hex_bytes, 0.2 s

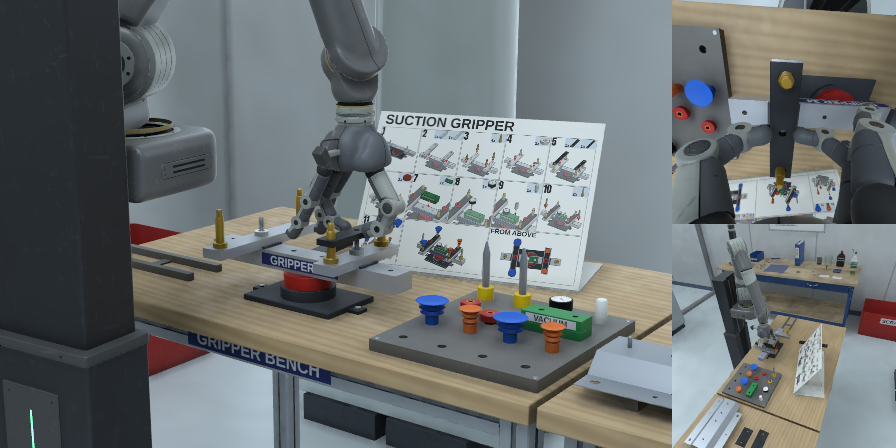R 29 427 1699, 1 100 -1, -79 1 61, 25, tips 0 -26 157, 30 103 173, 0 22 159, -30 95 176. Base. Camera 555, 0 24 97, 100 1 0

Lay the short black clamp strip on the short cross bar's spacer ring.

80180180D800800800EF0800800800800800800800800800800800800800800800
